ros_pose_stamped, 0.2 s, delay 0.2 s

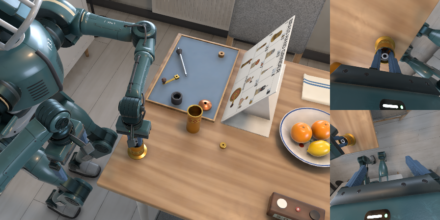R 340 -230 1021, 0 0 -100, 0 -100 0, 110. L 426 -18 822, 0 0 -100, -99 -12 0, 21. Base. Camera 727 -552 1843, -20 56 -81, 94 33 0
right_pose: {position: {x: 0.3403, y: -0.2297, z: 1.0207}, orientation: {x: 1.000, y: 0.000, z: 0.000, w: 0.000}}
right_gripper: {position: 0.1100}
left_pose: {position: {x: 0.4256, y: -0.0177, z: 0.8219}, orientation: {x: -0.749, y: 0.663, z: 0.000, w: 0.002}}
left_gripper: {position: 0.0207}
base: {forward: 0.0000, left: 0.0000, turn_left: 0.000}

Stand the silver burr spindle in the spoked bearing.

right_pose: {position: {x: 0.3404, y: -0.2298, z: 1.0205}, orientation: {x: 1.000, y: 0.000, z: 0.000, w: 0.000}}
left_pose: {position: {x: 0.4270, y: 0.0106, z: 0.8612}, orientation: {x: -0.755, y: 0.656, z: 0.010, w: 0.011}}
base: {forward: -0.0001, left: 0.0002, turn_left: 0.000}
